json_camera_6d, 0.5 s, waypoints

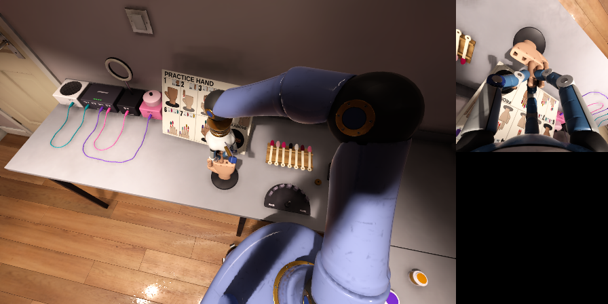R -25 7 721, -1 48 88, -100 -9 3, 9, tips 0 -13 146, 10 7 147, -11 6 146. Base. Head 33 59. Camera 825, 0 -51 -86
{"arm": {"position": [-0.025, 0.007, 0.721], "rotation": [-0.092, 0.871, -0.482, -0.996, -0.087, 0.033], "gripper": 0.009, "thumb": [0.000, -0.013, 0.146], "index": [0.010, 0.007, 0.147], "middle": [-0.011, 0.006, 0.146]}, "base": [0.000, 0.000, 0.000], "head": [0.576, 1.032]}

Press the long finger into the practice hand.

{"arm": {"position": [-0.025, 0.005, 0.721], "rotation": [-0.101, 0.867, -0.489, -0.995, -0.090, 0.046], "gripper": 0.016, "thumb": [0.000, -0.016, 0.145], "index": [0.013, 0.009, 0.146], "middle": [-0.014, 0.008, 0.146]}, "base": [0.000, 0.000, 0.000], "head": [0.576, 1.032]}
